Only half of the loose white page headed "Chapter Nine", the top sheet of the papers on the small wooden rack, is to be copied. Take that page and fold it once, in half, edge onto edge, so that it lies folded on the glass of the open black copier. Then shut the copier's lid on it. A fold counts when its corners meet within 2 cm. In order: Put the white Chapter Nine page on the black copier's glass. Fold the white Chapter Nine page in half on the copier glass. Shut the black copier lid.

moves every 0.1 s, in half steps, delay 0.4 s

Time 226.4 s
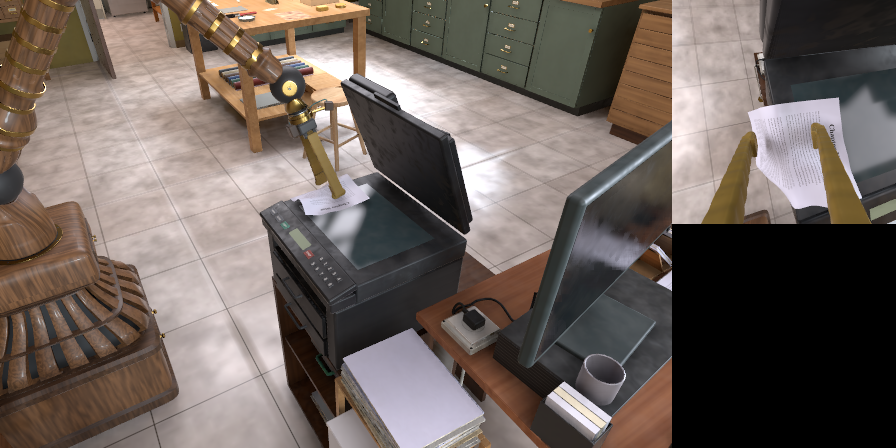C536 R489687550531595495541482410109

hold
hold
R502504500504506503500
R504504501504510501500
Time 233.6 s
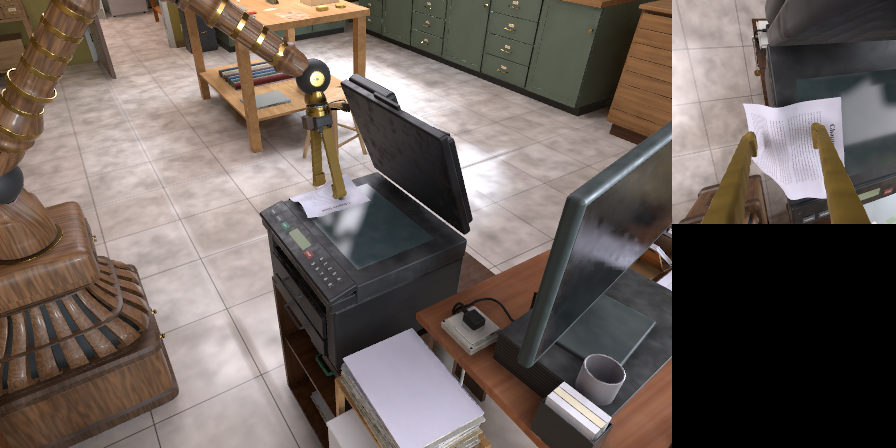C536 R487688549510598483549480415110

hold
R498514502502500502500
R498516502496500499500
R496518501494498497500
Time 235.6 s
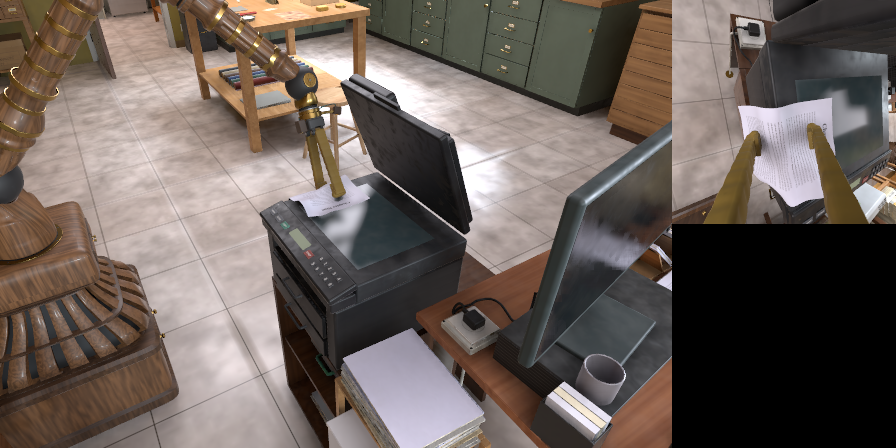C536 R489690548523589461545454423093

R499514496496500499500
R501514496496500497490
R501512494496500497490
R501512494496500497500
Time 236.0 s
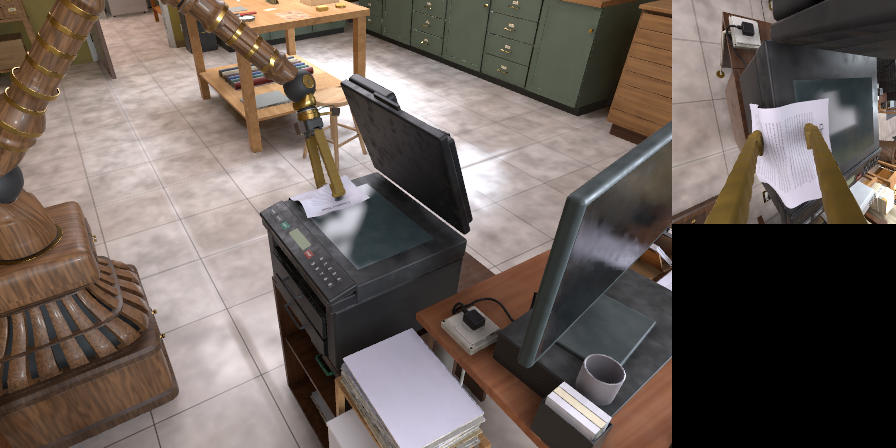C536 R489691546527585455544448427083

R501514496496500497495
R501514496496500497500
R501514494496500497500
R501512494496500499500
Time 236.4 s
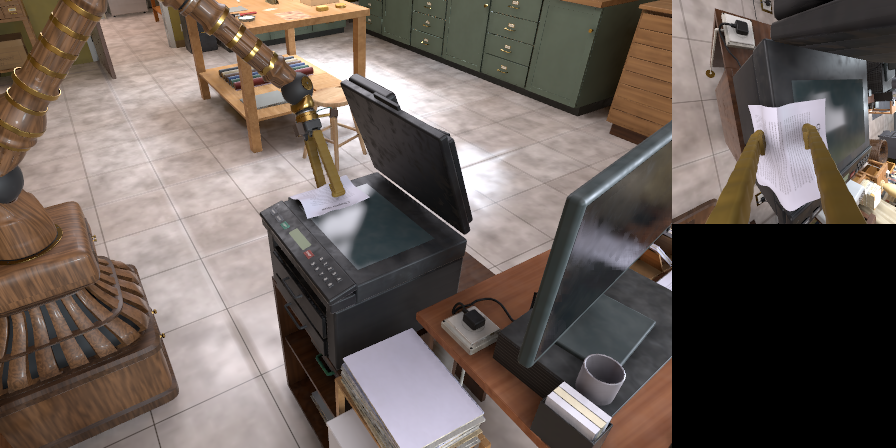C536 R490691545530581450542442430075

hold
R503510492502500500500
hold
hold
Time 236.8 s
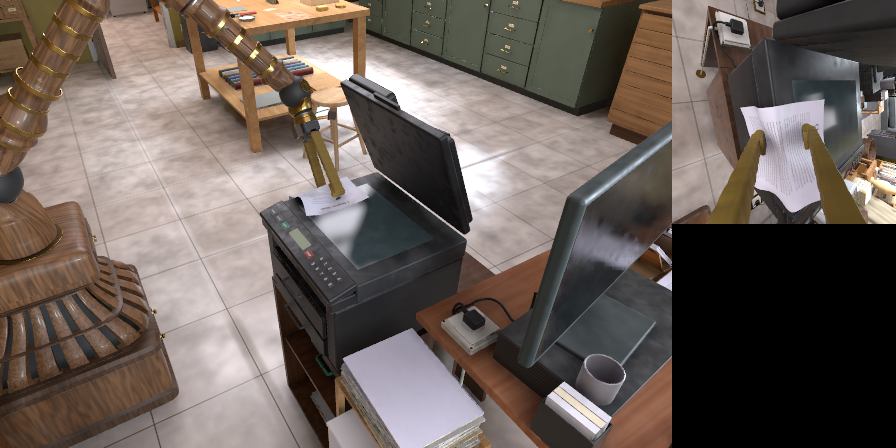C536 R490691545532577445540436434074

R501510494498500498490
R501510496494500497500
R498510498492500497500
R498508500493500495500
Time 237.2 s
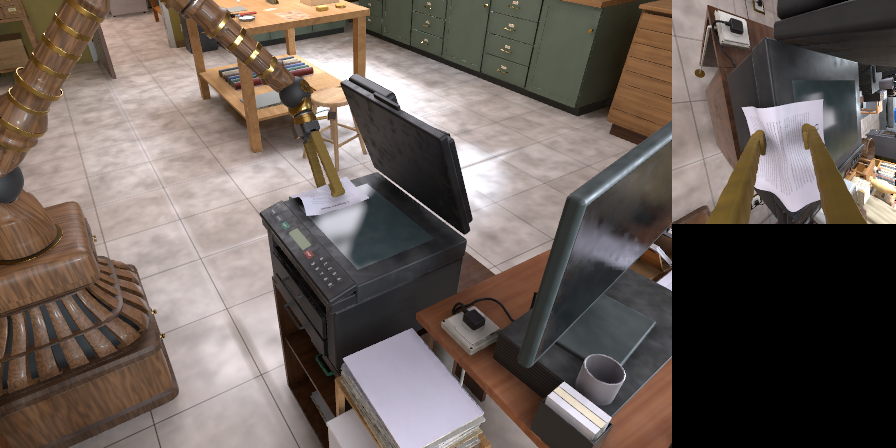C536 R490691545532577445539436434074

R498506500494500497490
R500506500496500499490
R500506498498500500490
R498506498498498500490
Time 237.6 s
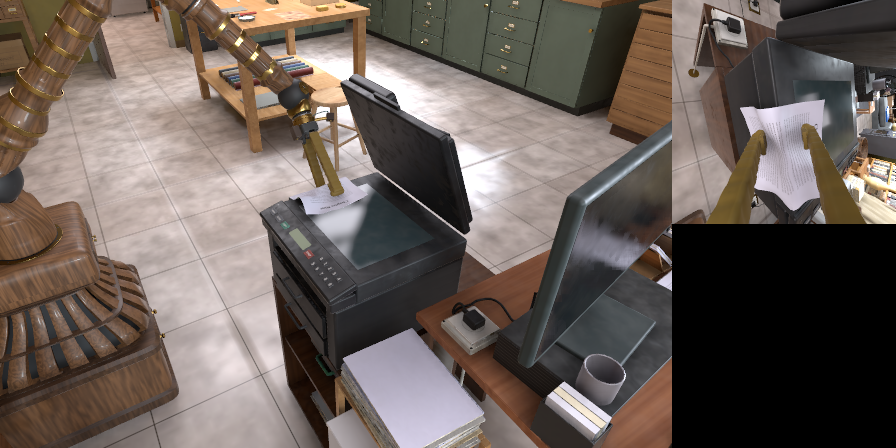C536 R489691546535573442537432437071

R498506498500498500490
R501506496500500500490
R501506496500500502490
R501506496500500502490
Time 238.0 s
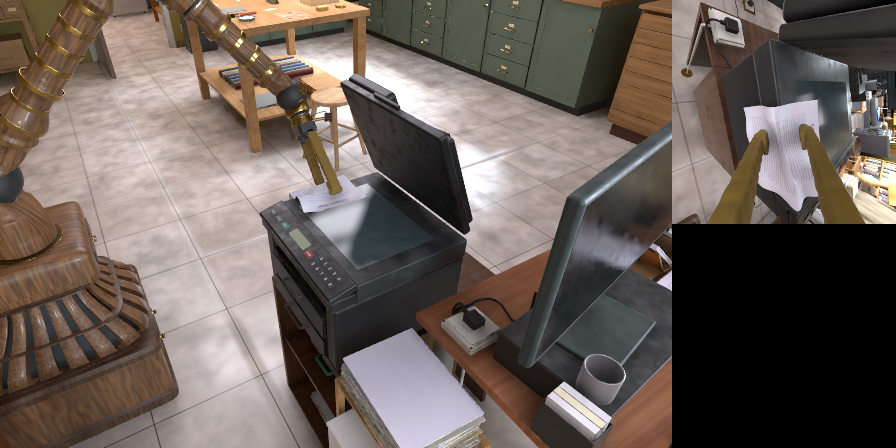C536 R489691547536571439536429439061

R501506496500500500490
R501506496
R501508494
hold
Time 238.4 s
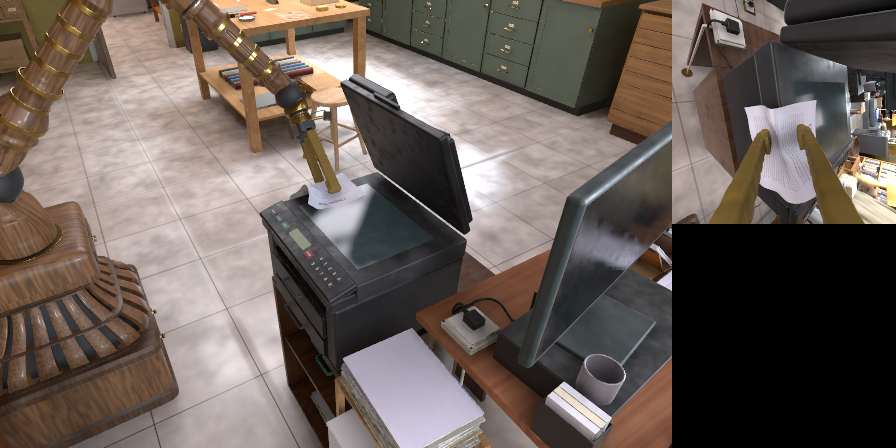C536 R488690548536571439536429440052

R501508494500500500495
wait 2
R501508494502500502490
R501506496
R501506496502500500490
R501506494502500500490
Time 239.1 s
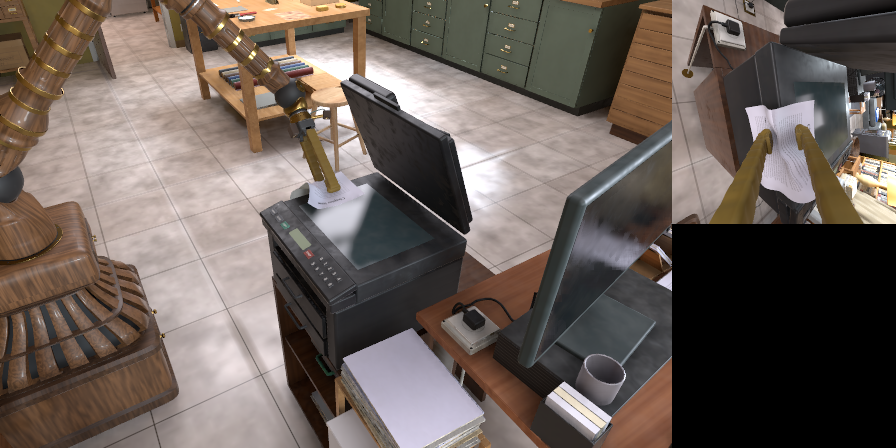C536 R488689548536570439536429439047

R499506496502500502490
R501506494502500502490
R501508494502500502490
R501506494504500503500
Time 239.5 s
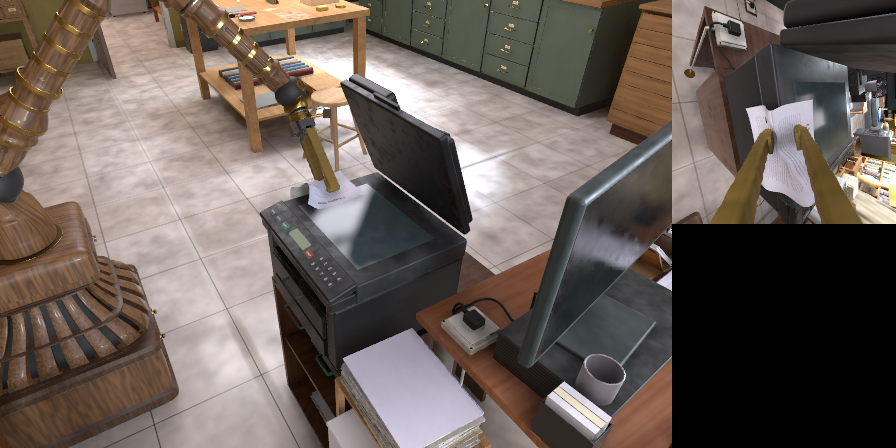C536 R488689549536571440536430438041

R501506494
hold
R501508494
hold
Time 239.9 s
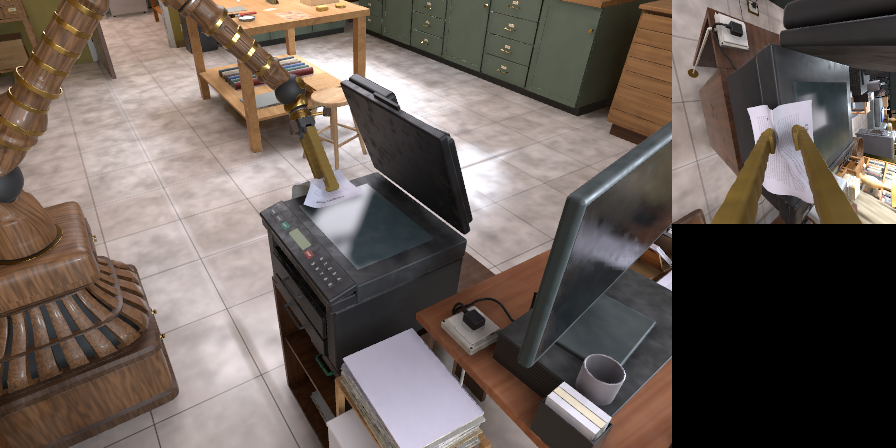C536 R487688549535573441538431438033

R501508494500500500492
hold
hold
hold
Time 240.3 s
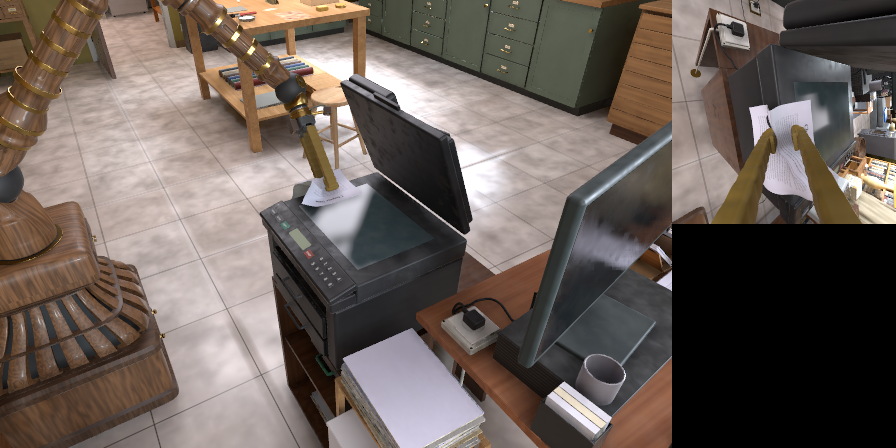C536 R487688550534574442538432437031

hold
hold
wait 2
R501508494500500500490
R501506496500500500490
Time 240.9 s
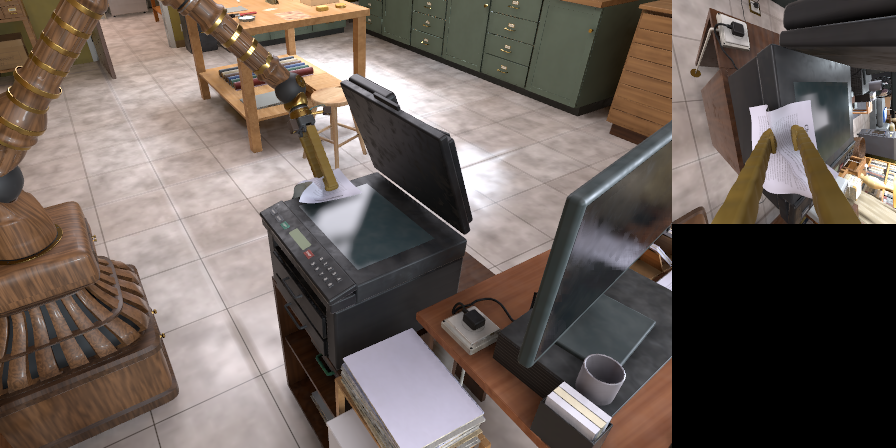C536 R487687550534574442538432437029

R500504498500500498490
R500504498498500498490
R498504498498502498490
R498502498500502498490
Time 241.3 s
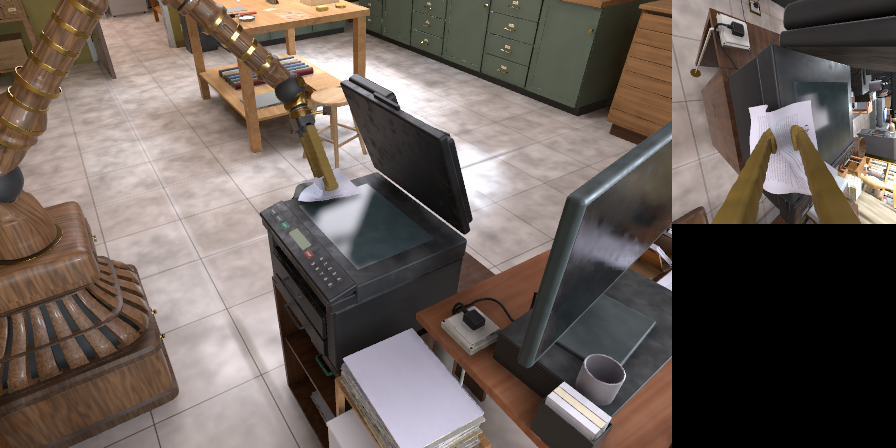C536 R487687550534574442538432437027

R498500500500500500491
R498500500500500500492
R498498502500502498493
R497496504500502500494
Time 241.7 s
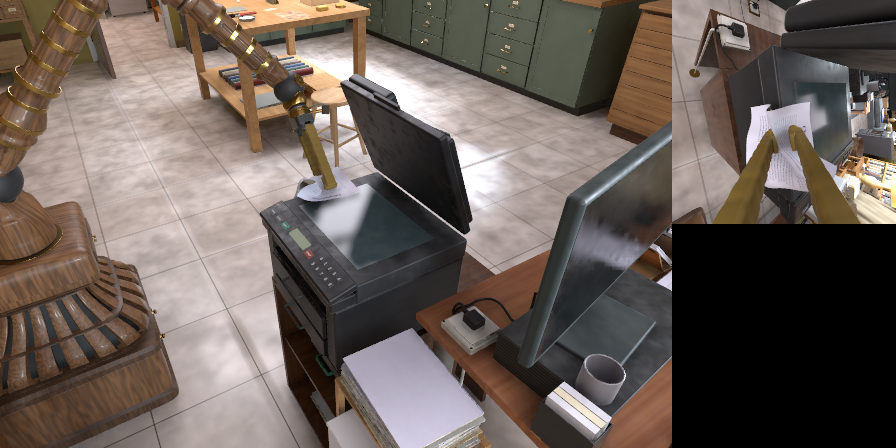C536 R487687551535573441537431438019

R498498502
R498498502
R497494504
R497492506
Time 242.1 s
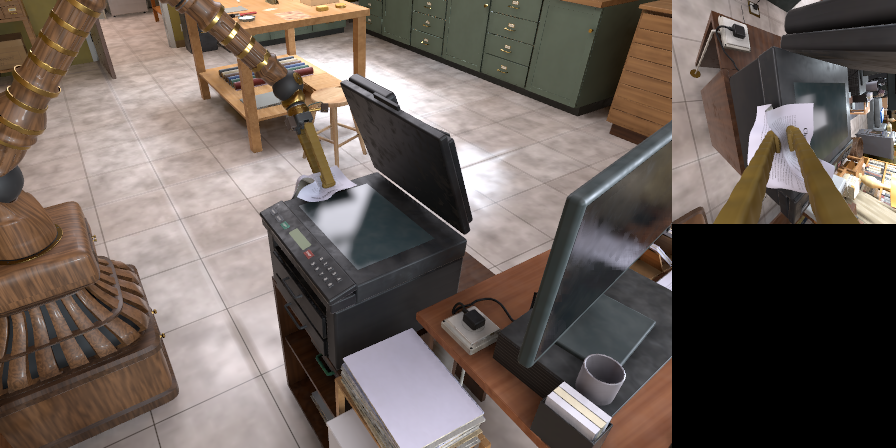C536 R486685552535573441537431438009

R495490507
R493488509500500498495
R492484513
R492480515
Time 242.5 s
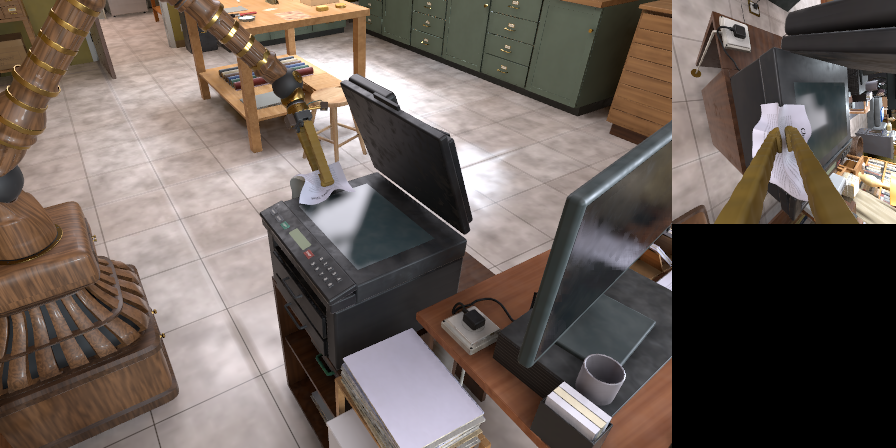C536 R485684553535573441538431438003

R490478517
R490478517
R493486509
R497496504500500502500
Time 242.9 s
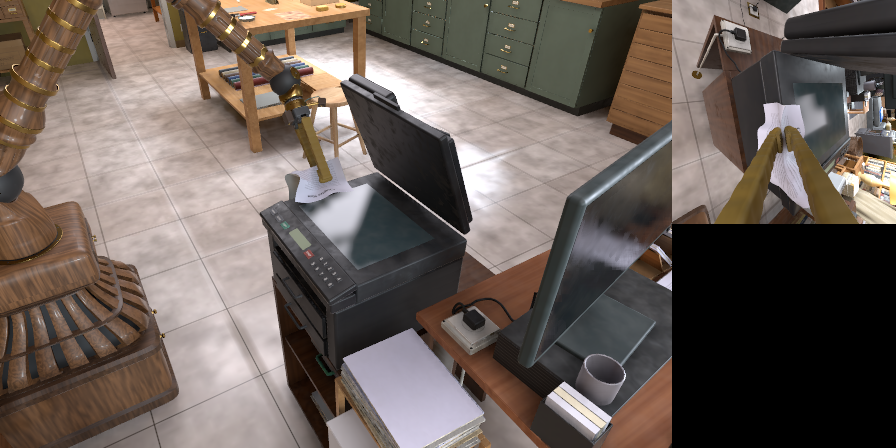C536 R484682555535572441537431438003

hold
hold
hold
hold
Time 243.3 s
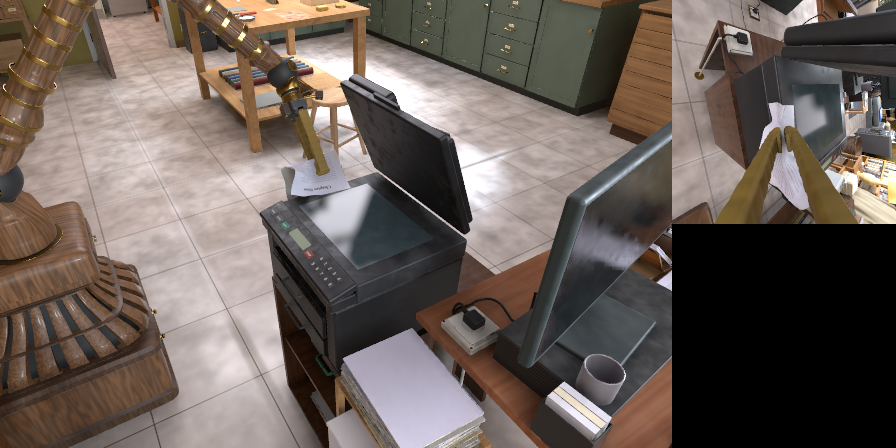C536 R482678558535572441537431438002

R495490507
R492480515502500500500
R490470517507500505500
R488464517515500510500
R488454515520500513500
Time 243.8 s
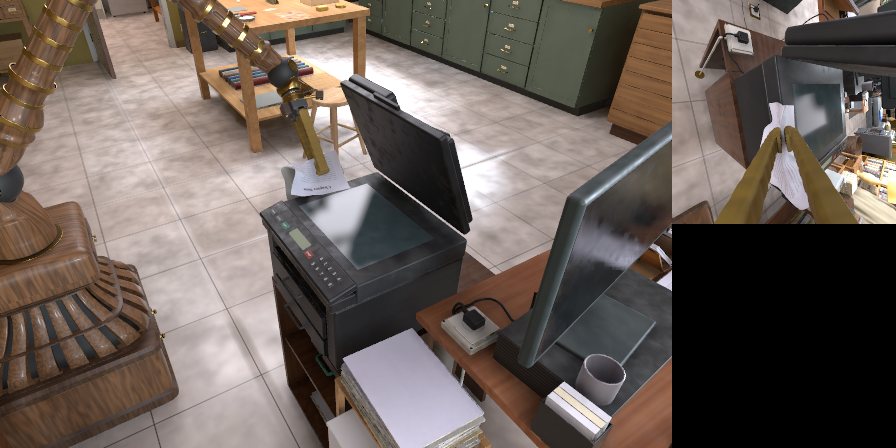C536 R482678558535573441537431438002

R491448509522500513500
R490444503526502516500
R489442494528502518500
R489442489528500518500
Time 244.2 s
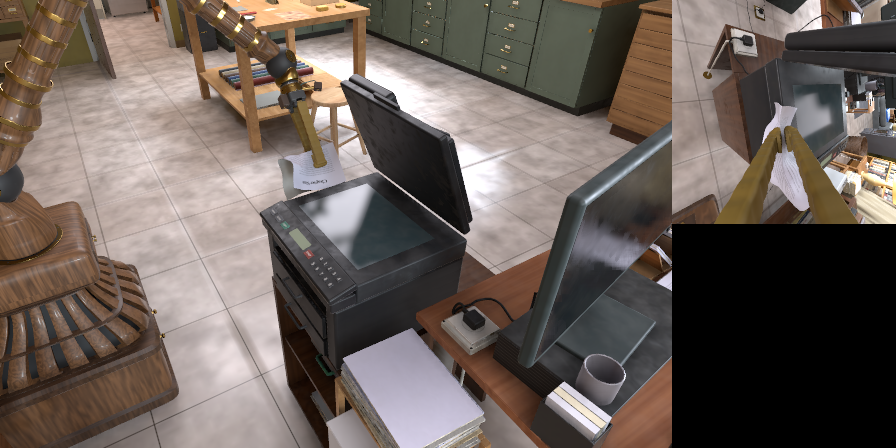C536 R480672562533577445540436434002

R490446483528500518500
R491450477528500516500
R492458473528500516500
R492468471526500516500
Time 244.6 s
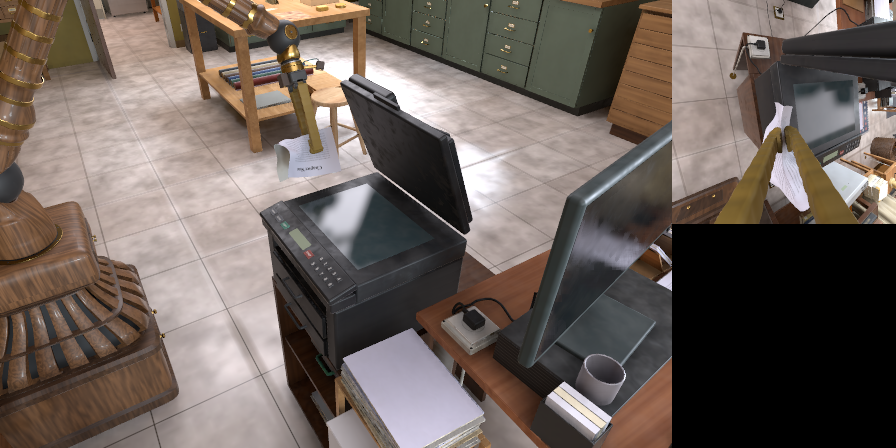C536 R477660563523589460545454424002

R494476473522500515500
R497482479519500513500
R498490484517500510500
R499494492509500507500
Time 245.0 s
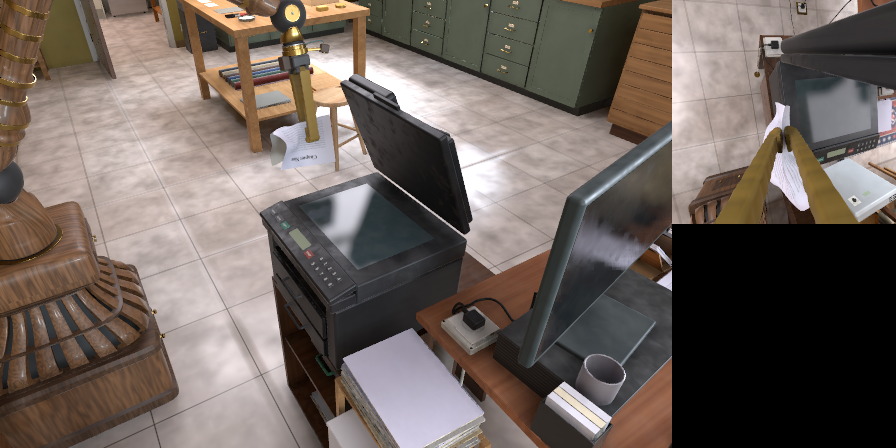C536 R475649558512597480550477416002

hold
hold
hold
hold
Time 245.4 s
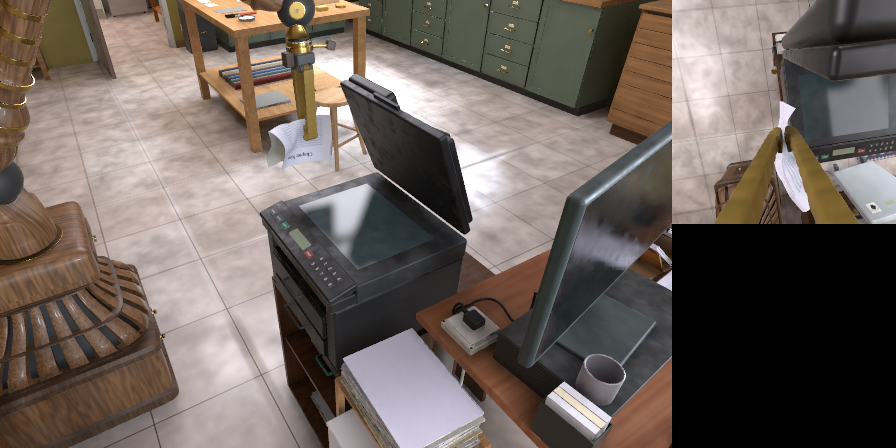C536 R474644553503600496551495414002

hold
R510502487508500501500
R520506472516500504500
R530510456525500509500
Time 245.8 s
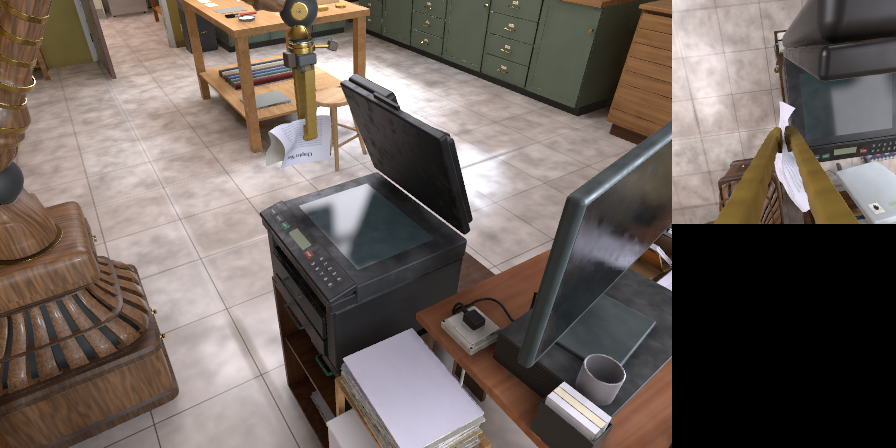C536 R474644553501600497551496414002

R538512442529498510500
R542514439533498510500
R542512441533498510500
R542516443531498510500
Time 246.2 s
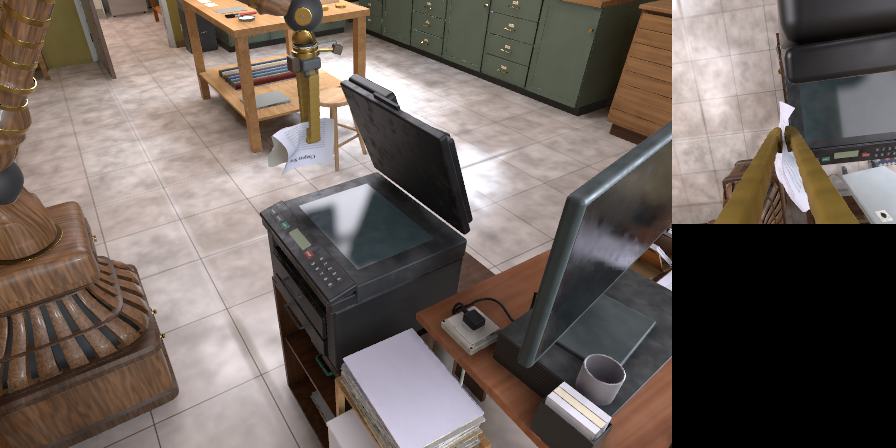C536 R477645549499600504551504414002

R543522447531498510500
R545526453531498512500
R546530458529498512500
R544532459529496512500
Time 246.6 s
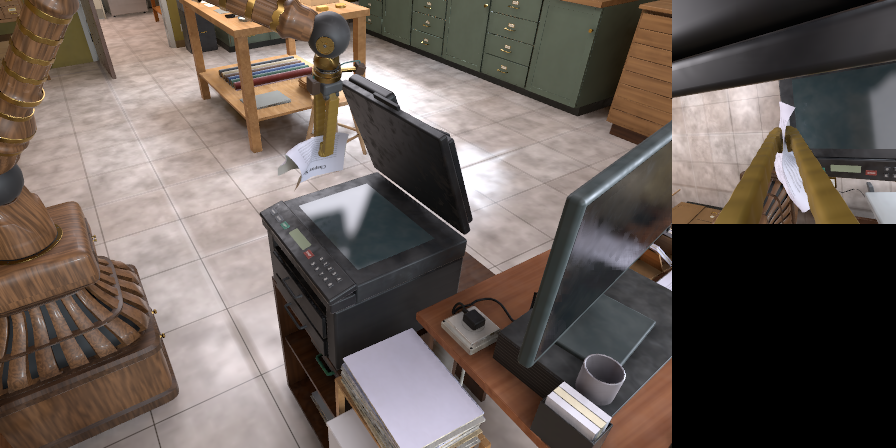C536 R486648535491596528551529419002

R544532459528496514500
R543530461528498514500
R541528463529498512500
R532522472523498509500
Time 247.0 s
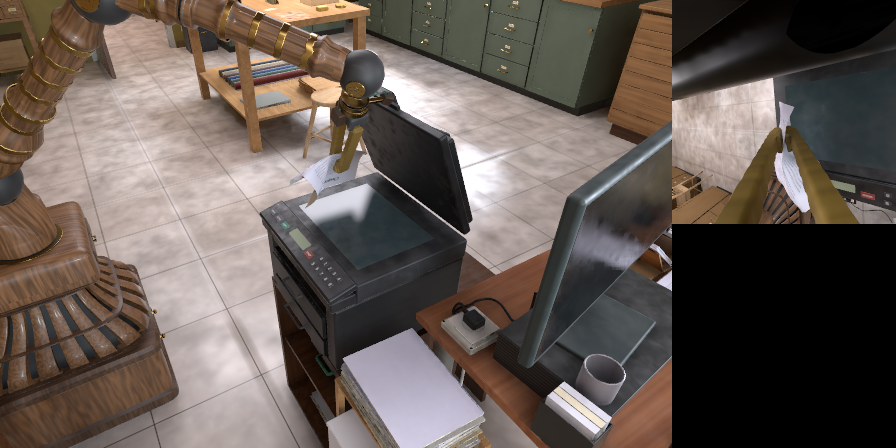C536 R496654525482586547549550428002

R521516481517498508500
R511508491
hold
R500500500
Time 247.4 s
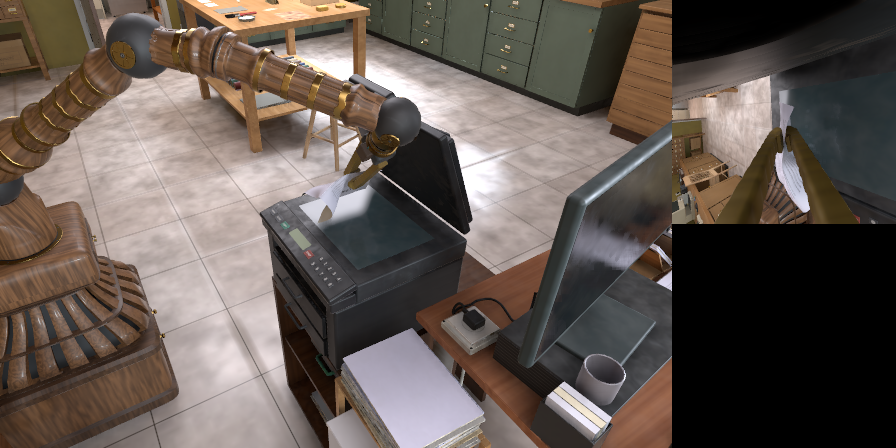C536 R506660516473573563546567441002

hold
R500500500
R502502498
R509506493
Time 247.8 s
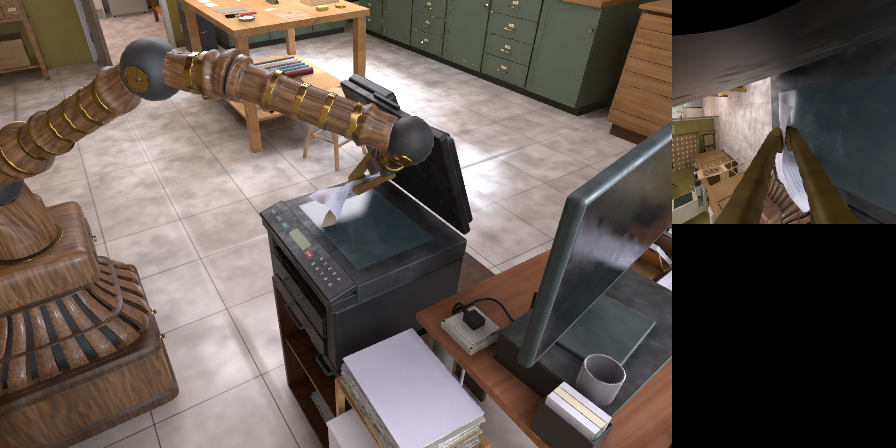C536 R508662514471569566544571445002

R516510486
R523514479500502498500
R527518475498502498500
R527520475
R525520477498500498500
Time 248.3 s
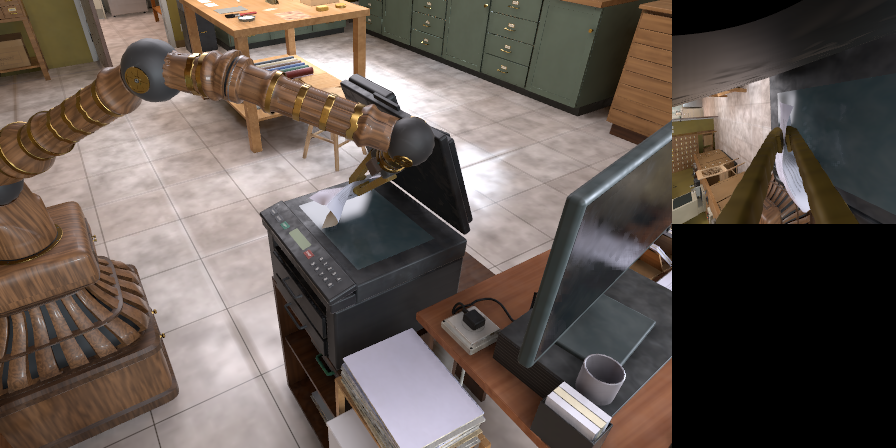C536 R509662513471569566544571445002

R524522475496500497500
R522520475494500497500
R521522477496502497500
R519520480496502497500
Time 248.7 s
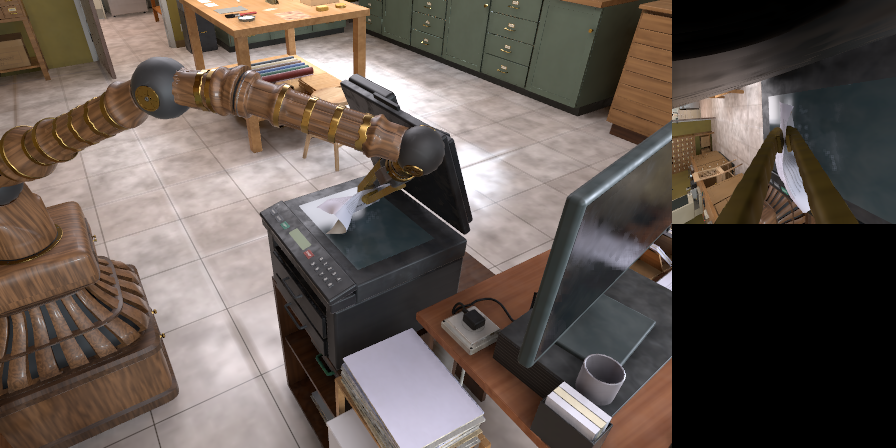C536 R514666508472570565545570444002

R514516486
R509508491498500498500
hold
hold
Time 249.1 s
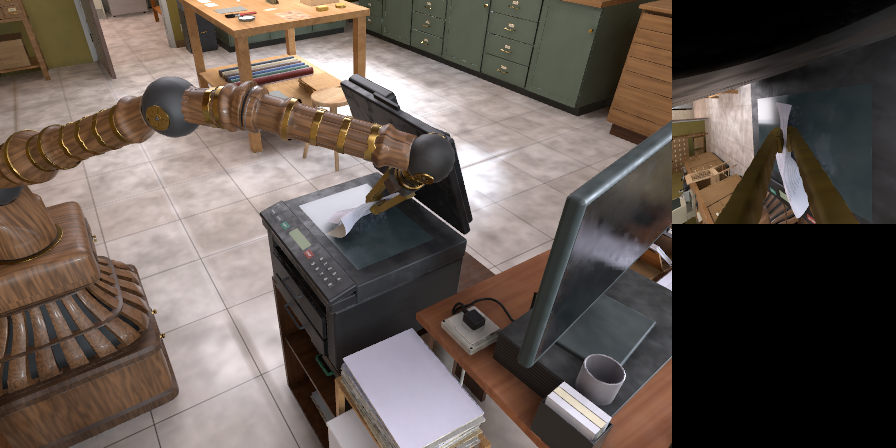C536 R519671502474573563546567442002

hold
hold
R503502496
R505506493498500498500
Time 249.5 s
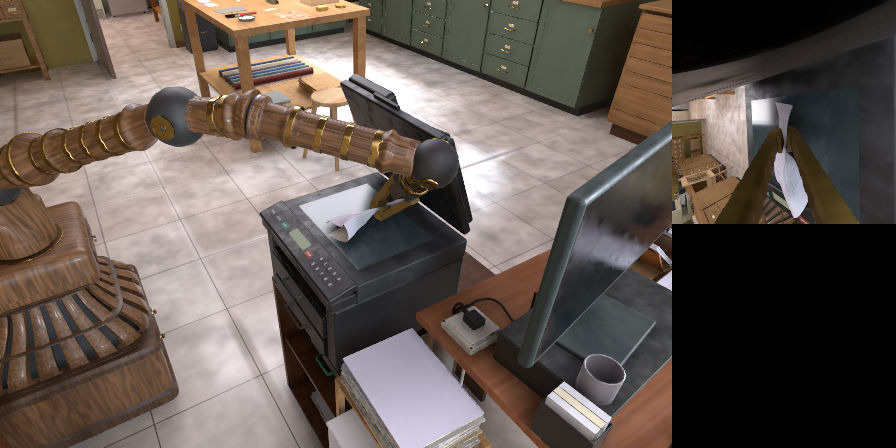C536 R522673500474574562546566441002

R508512489496500497500
R510516485494502497500
R510516483494502497500
R510512483495500495500
R508512485491500495500
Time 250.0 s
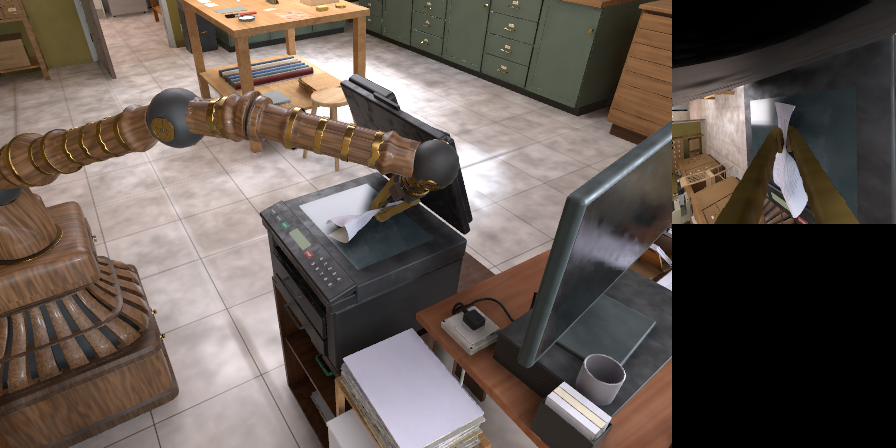C536 R522674500475574562546566440002

R508512487489502494500
R508510489491502495500
R505506493495502495500
R503504496496500497500
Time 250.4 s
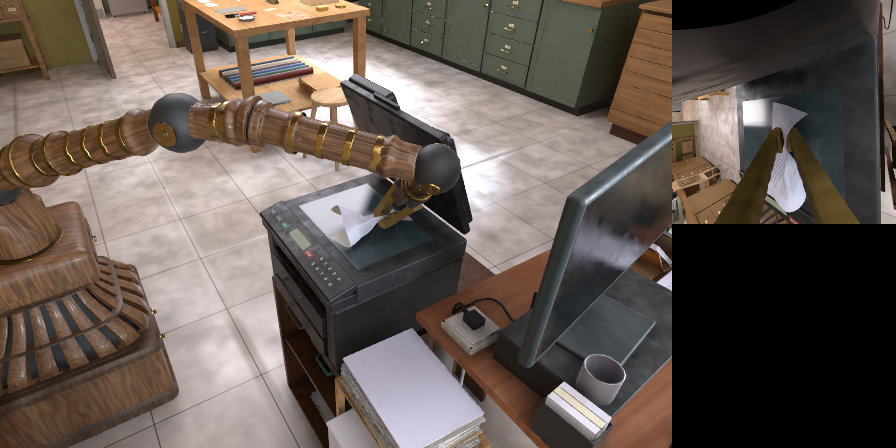C536 R524677496477577560547563438002

hold
hold
hold
hold
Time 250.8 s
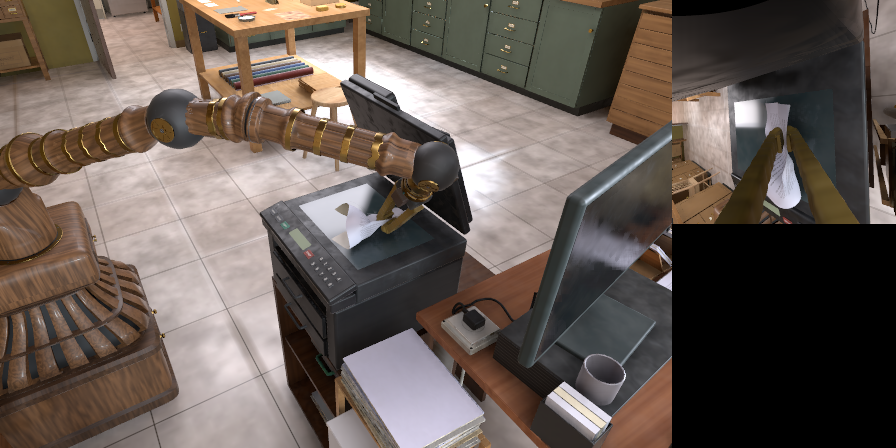C536 R526679494480580556548558434002

hold
hold
R500502500497500496511
R500504498491502493525
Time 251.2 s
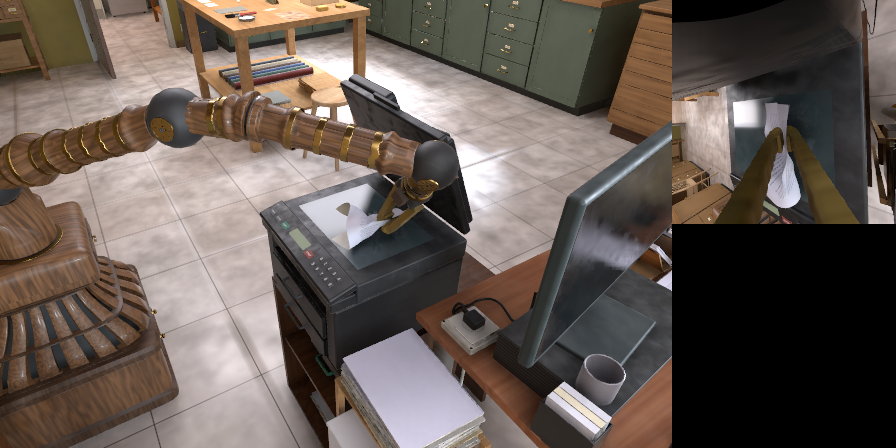C536 R526679493480581555549557434002

R503506496483504488500
R505508495476504483539
R507506493472504482500
R507502491470506480540
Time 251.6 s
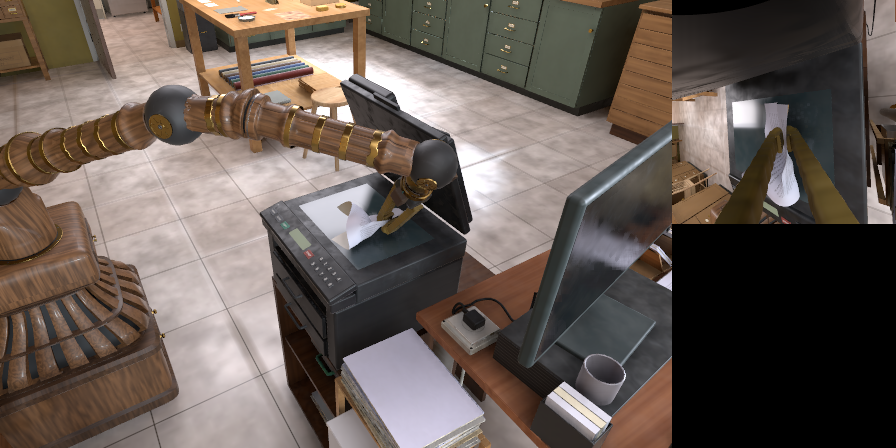C536 R526679493481582554549556433002

R506500489470506480540
R504498488472504482540
R506500489476504485538
R507500491480504485540
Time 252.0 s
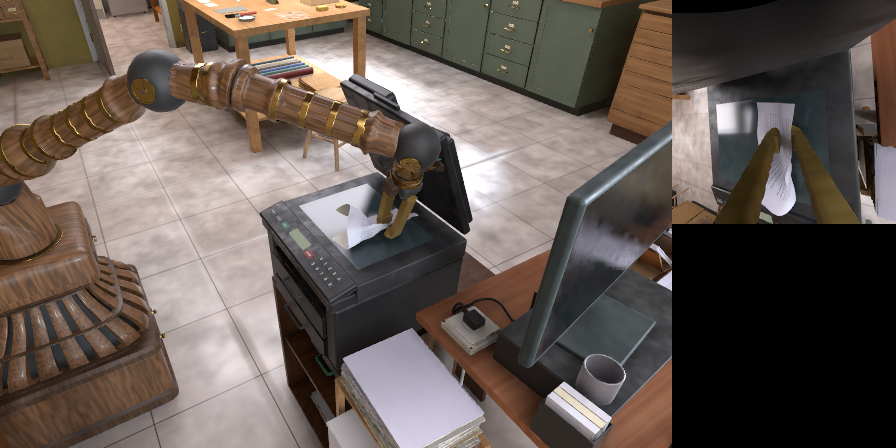C536 R527681492492591541552539424018

R507502491483504488500
R506500489485504490524
R506502489487502492500
R505500493491502495500
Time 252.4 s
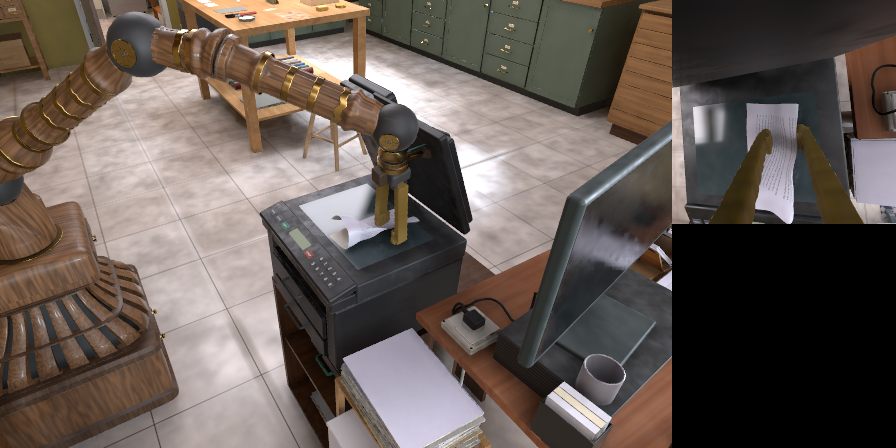C536 R528681489505597524553518417053

R503502494493502495500
hold
R500500500
hold
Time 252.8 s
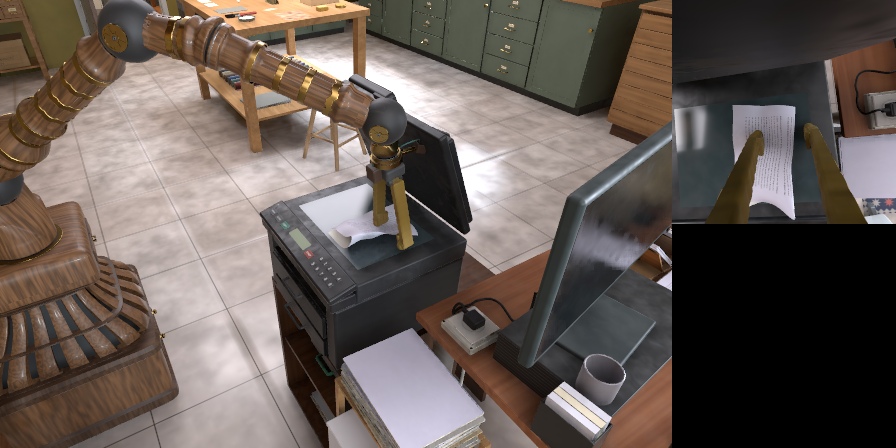C536 R530682487512598514552506415082

hold
hold
R500494500
R500486498500500500503
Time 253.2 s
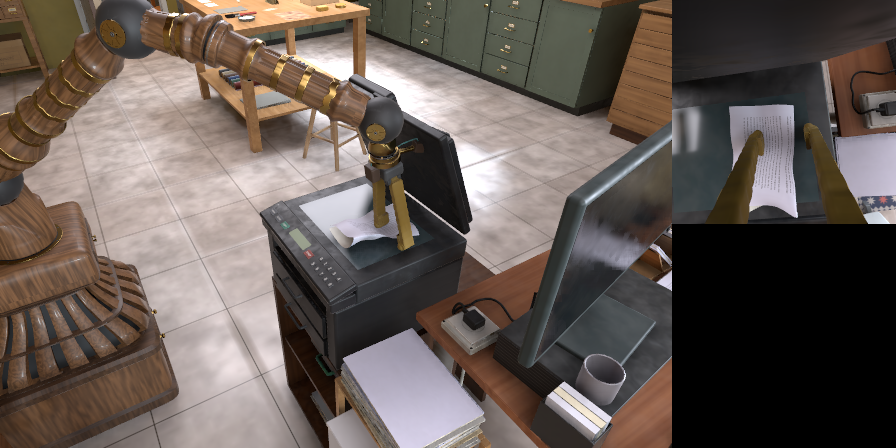C536 R530682487513598512551503414082

R498478498
R494472497500500502500
R489462494
R483454494498500502500
R477450491
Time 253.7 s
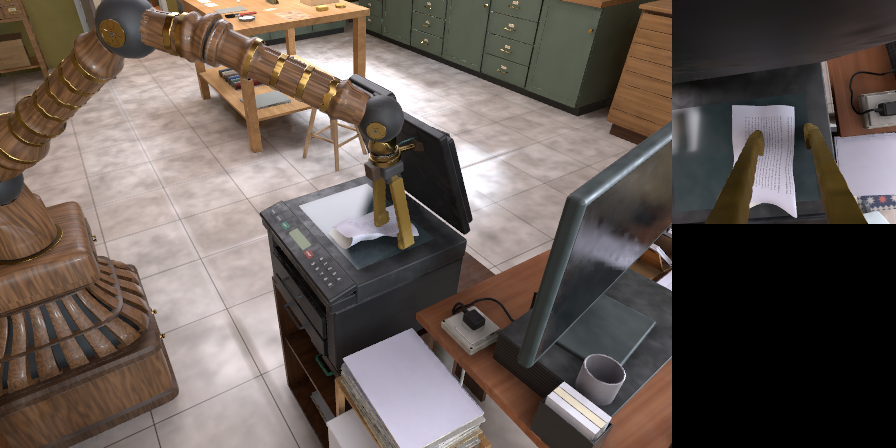C536 R530681486513598512552503414082

R473454488499500504500
R466458485499500504500
R460464483
R468474486498500502500
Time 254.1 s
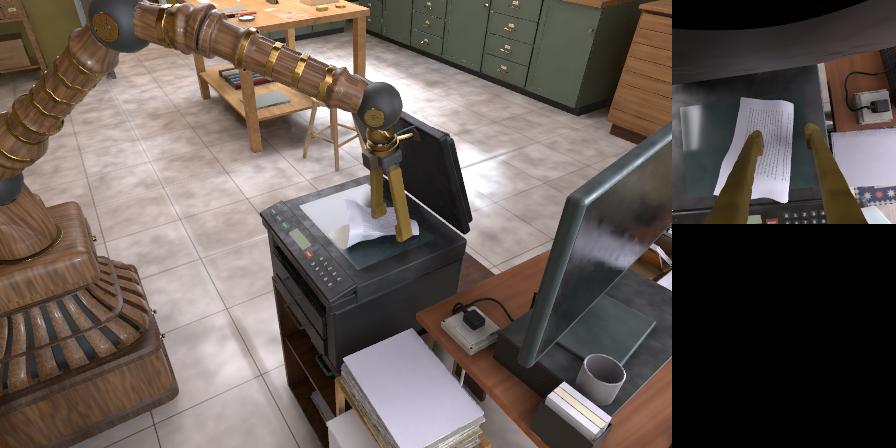C536 R527673485512599511551503414085

R477484491
R488492496
hold
R500500500
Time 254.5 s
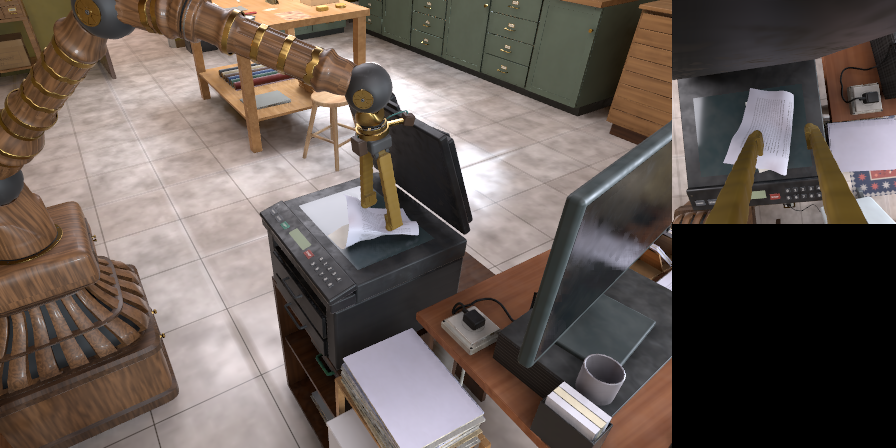C536 R520664482511599511551503414085

hold
hold
R502498500500508502487
R502498500500516502479
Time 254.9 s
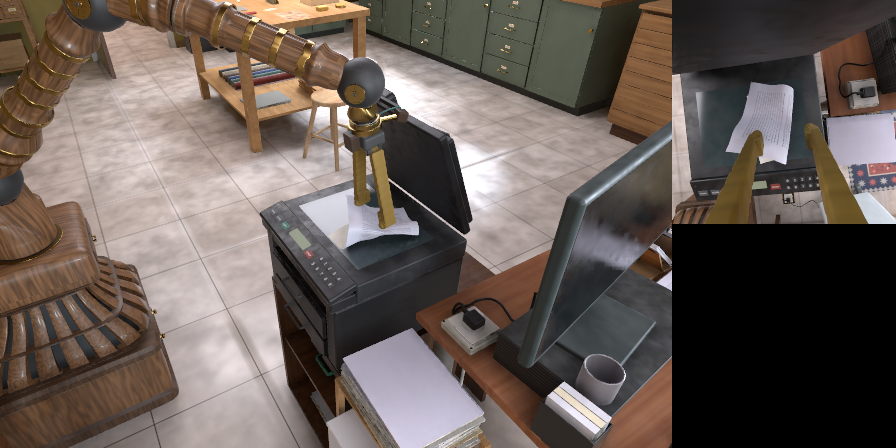C536 R517662481511599510551503414085

R502500500499526504500
R502500500501534504471
R504500501501536504500
R504498499499536504467
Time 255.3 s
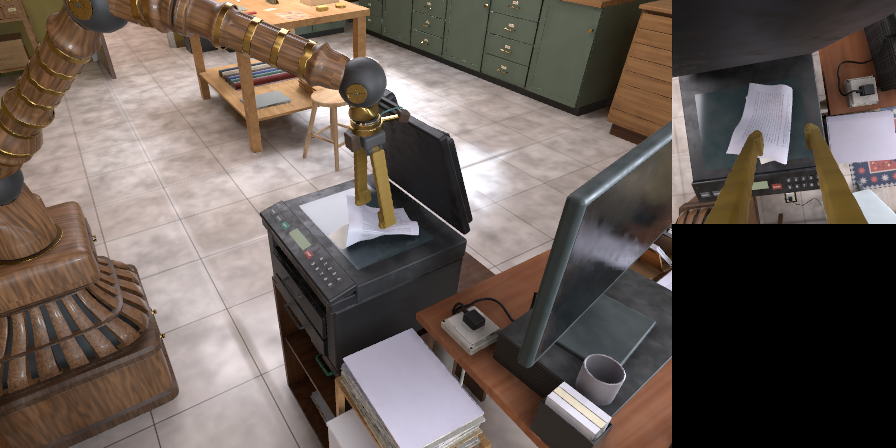C536 R517662481510599509548503412085

R504498501499538506500
R504498503499538504476
R504500501499536504500
R502498500499536504486
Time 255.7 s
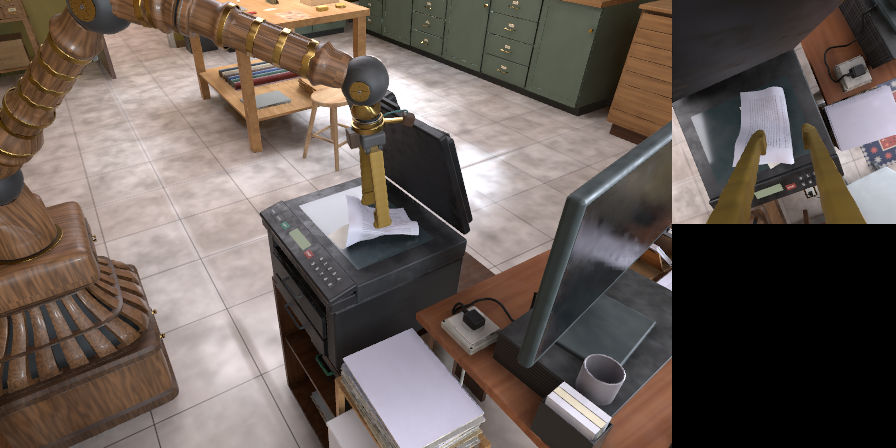C536 R518662481509599507524505403069

R504500501499536504500
R504498503499536504489
R502502502501538504500
R504504501499538504490
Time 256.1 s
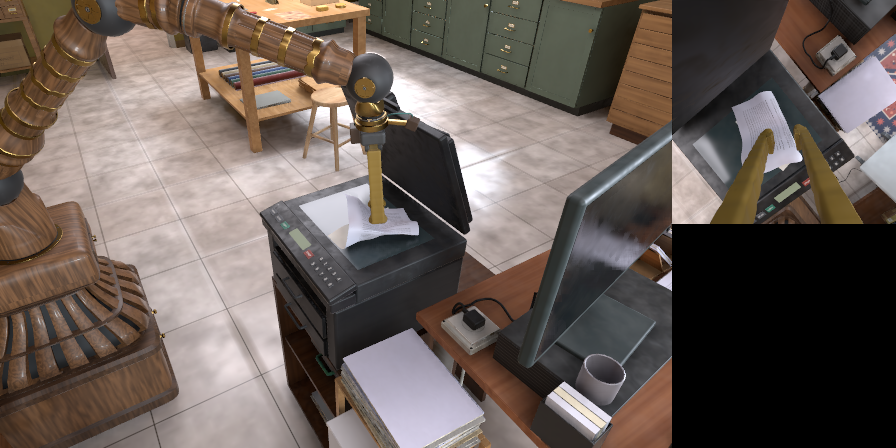C536 R519662481507600505495505400039

R504506501499536504500
R504506501499536504490
R502506500500536502500
R502508502500536502493
